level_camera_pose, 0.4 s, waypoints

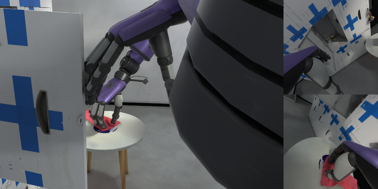R -150 582 1156, -2 100 3, -74 0 -67, 40, tips 25 48 217, 36 113 218, 7 116 219, -22 111 213, -48 115 191. L -8 195 559, 0 100 0, 100 0 5, 168, tips 26 18 216, 37 -182 218, 7 -183 219, -22 -184 213, -49 -181 180. Camera 1010, 2 33 94, 100 -6 0
R462646539498600503426500433040t500500500i500500500m500500500r500500500l500500500 L498549390500600500600500505168t500500500i500500500m500500500r500500500l500500500

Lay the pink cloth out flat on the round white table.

R465646525498600503420500440041t501500501i500502500m500499501r500499500
